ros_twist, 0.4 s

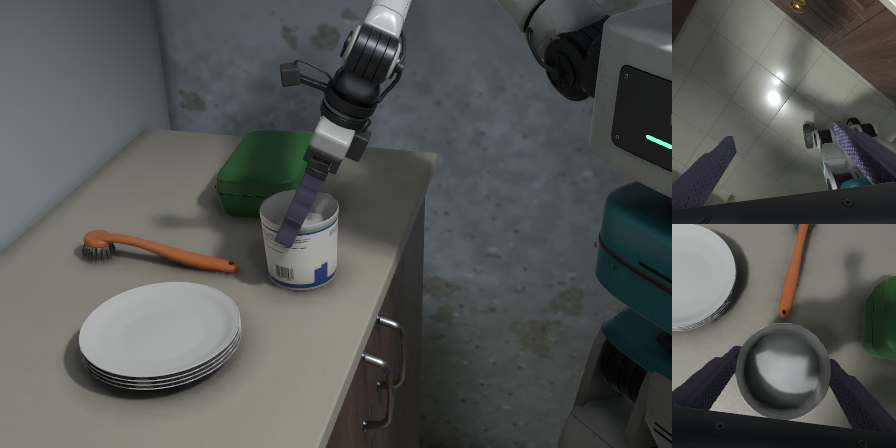R 399 -415 97, 32 -27 -91, -64 -77 0, 108. L 420 335 301, 0 0 -100, 0 -100 0, 128. Camera 850 528 669, -42 -76 -49, -87 49 -3

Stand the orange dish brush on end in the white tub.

right_twist: {linear: {x: 0.000, y: 0.000, z: -0.002}, angular: {x: 0.00, y: 0.00, z: 0.00}}
right_gripper: {position: 0.128}
left_twist: {linear: {x: 0.000, y: 0.000, z: 0.000}, angular: {x: 0.00, y: 0.00, z: 0.00}}
left_gripper: {position: 0.128}
